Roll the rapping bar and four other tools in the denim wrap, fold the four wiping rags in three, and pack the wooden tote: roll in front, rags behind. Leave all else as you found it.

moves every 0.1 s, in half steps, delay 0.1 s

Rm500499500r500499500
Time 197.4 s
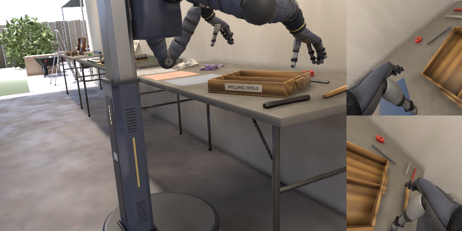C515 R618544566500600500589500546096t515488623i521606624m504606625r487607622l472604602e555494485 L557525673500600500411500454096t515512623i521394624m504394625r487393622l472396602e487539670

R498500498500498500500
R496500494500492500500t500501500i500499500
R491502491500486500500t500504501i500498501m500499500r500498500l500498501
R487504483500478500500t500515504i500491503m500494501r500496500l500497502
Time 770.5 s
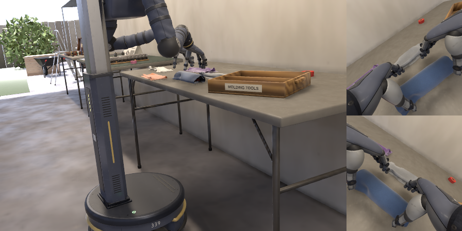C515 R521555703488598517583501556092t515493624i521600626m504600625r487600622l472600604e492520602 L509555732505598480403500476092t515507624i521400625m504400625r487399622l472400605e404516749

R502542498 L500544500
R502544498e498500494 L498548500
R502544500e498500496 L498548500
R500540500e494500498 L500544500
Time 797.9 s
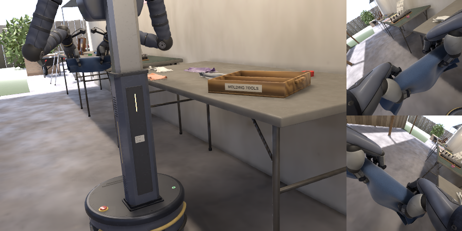C515 R386542752483598489445500584017t517532623i521566625m504564624r488562622l473563609e485520724 L357542740520598505523500403022t515471624i521432626m504436625r487439622l473438610e336515638

Lt501486497 B500500506
Lt501485496i500510498
Lt501484496m500502499 B499500500
L500498500t501488497i500508498m500501499 B497500500
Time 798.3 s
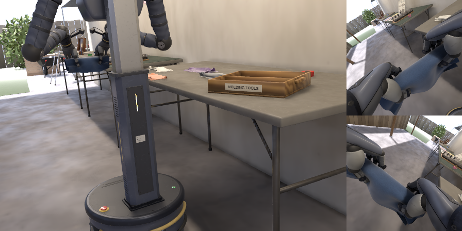C515 R385542751483598488444500583017t517532623i521566625m504564624r488562622l473563609e483520725 L356542739520598505524500403022t515471624i521433626m504436625r487439622l473438610e337515636

Lt500492498i499506499 B495500499
R502498498 Lm500501500 B494500499
B493500500
Lt501490498i500507499 B492500500
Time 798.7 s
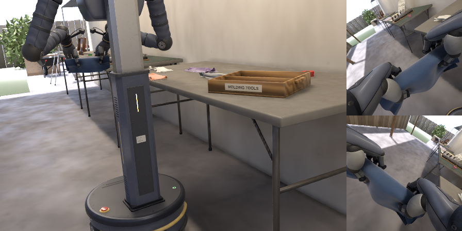C515 R386542750483598488444500583017t517532623i521566625m504564624r488562622l473563609e484520723 L357542737520598505524500403022t515471624i521432626m504436625r487439622l473438610e338515635

Lt501489497i500508498 B491500500
Lt501487497i500509498 B490500500
Lt501486497m500502499 B489500500
Lt501485496i500509498 B489500500
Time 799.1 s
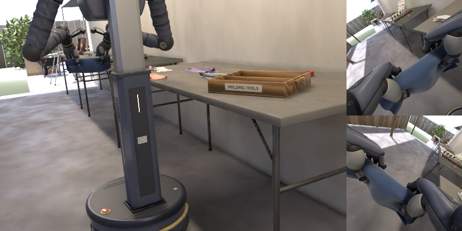C515 R387542746483598488444500583017t517532623i521566625m504564624r488562622l473563609e486520720 L359542734520598505524500403022t515471624i521433626m504436625r487439622l473438610e339515632

Lt501484496i499510498 B490500500
R502498500 Lt501483495m500503499 B491500500
Lt501488497i499508498m500501500 B491500500
Lt501492498i500506499 B492500500
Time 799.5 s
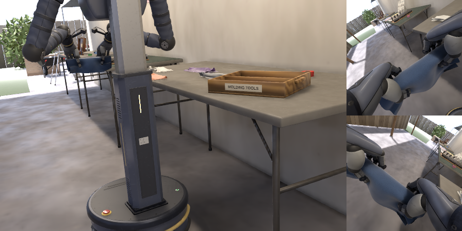C515 R390542742483598488444500583017t517533623i521566625m504564624r488562622l473563609e488520716 L361542730520598505524500403021t515471624i521433626m504436625r487439622l473438610e341515628

B493500500
B494500500
Lt501490498i500507499
Lt501489497i499508498 B498500500
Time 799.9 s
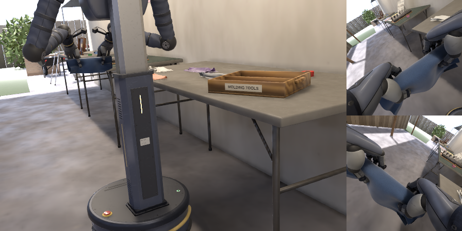C515 R391542740483598489444500583017t517532623i521566625m504564624r488562622l473563609e489520713 L363542727520598505524500403022t515471624i521432626m504436625r487439622l473438610e343515625

Lt501487497i499509498
Lt501486497m500502499 B498500500
Lt501485496i500509498 B497500500
Lt501484496i500510498 B496500500
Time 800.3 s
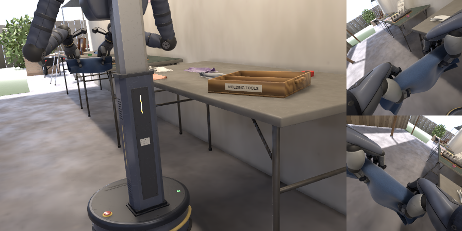C515 R391542739483598488444500583017t517533623i521566625m504564624r488562622l473563609e490520713 L363542727520598505524500403022t515471624i521433626m504436625r487439622l473438610e343515624

Lt501483495i500511497m500503499 B494500500
Lt501486496i499509498m500502499 B492500500
Lt500492498i499506499m500501500 B491500500
B491500500
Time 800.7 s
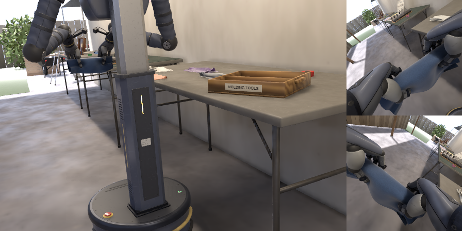C515 R392542737483598488444500583017t517533623i521566625m504564624r488562622l473563609e491520710 L364542724520598505524500403021t515471624i521433626m504436625r487439622l473438610e344515622

B490500500
Lt501490498i500507499 B490500500
Lt501489497i500508498 B490500500
Lt501487497i500509498 B490500500
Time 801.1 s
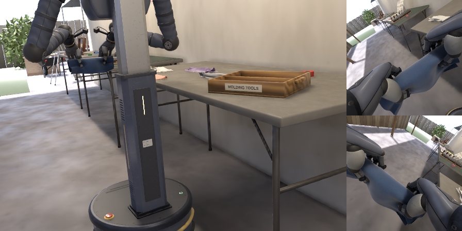C515 R394542733483598488444500583017t517532623i521566625m504564624r488562622l473563609e493520707 L366542721520598505524500403022t515471624i521432626m504436625r487439622l473438610e346515618

Lt501486497m500502499 B490500500
Lt501485496i499509498 B491500500
Lt501484496i499510498 B492500500
Lt501483495m500503499 B493500500
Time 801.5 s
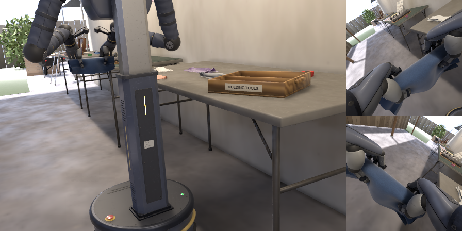C515 R396542729483598489444500583017t517533623i521566625m504564624r488562622l473563609e495520703 L368542717520598505524500403021t515471624i521433626m504436625r487439622l473438610e348515615

Lt501485496m500502499 B495500500
Lt501491498i500507499m500501500 B497500500
Lt500492499i500506499
B499500500
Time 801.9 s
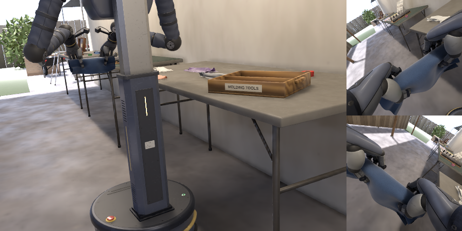C515 R397542728483598489444500583017t517533623i521566625m504564624r488562622l473563609e496520701 L369542715520598505524500403022t515471624i521432626m504436625r487439622l473438610e349515613

Lt501490498 B498500500
Lt501488497i499508498 B497500500
Lt501487497i499509498 B495500500
Lt501486496m500502499 B494500500
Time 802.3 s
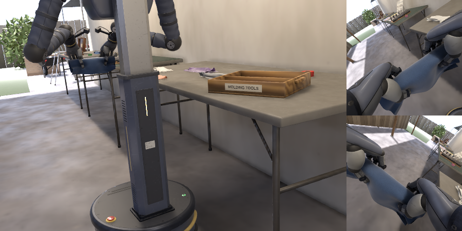C515 R398542727483598488444500583017t517533623i521566625m504564624r488562622l473563609e496520700 L369542715520598505524500403022t515471625i521432626m504436625r487439622l473438610e350515612

Lt501486496i500510498 B492500499
Lt501485496 B491500499
Lt501489497i500508498 B490500500
Lt500492498i499507499m500501500 B490500500
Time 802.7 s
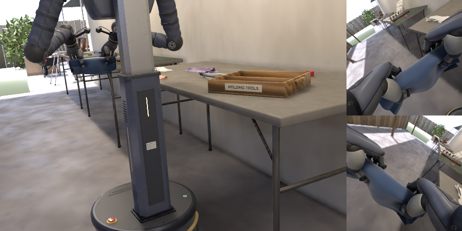C515 R399542724483598488444500583017t517533623i521566625m504564624r488562622l473563609e498520698 L371542712520598505524500403021t515471624i522432626m504436625r487439622l473438610e351515609

B490500500
Lt501490498 B490500500
Lt501489497i500508498 B490500500
Lt501487497i500509498 B490500500
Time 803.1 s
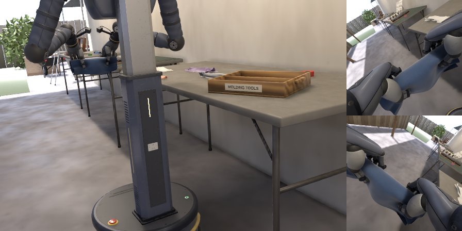C515 R401542720483598488444500583017t517533623i521566625m504564624r488562622l473563609e500520694 L373542708520598505524500403022t515472624i521432626m504436625r487439622l473438610e353515606

Lt501486497m500502499 B491500500
Lt501485496i499509498 B492500500
Lt501484496i499510498 B494500500
Lt501483495i499511497m500503499 B495500500
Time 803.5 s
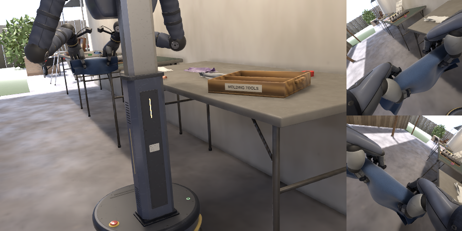C515 R403542717483598489444500583017t517533623i521566625m504564624r488562622l473563609e502520690 L375542704520598505524500403022t515471624i521433626m504436625r487439622l473438610e355515602

Lt501482495
Lt501488497i500508498m500501499 B498500500
Lt501492498i500506499m501500500
B498500500
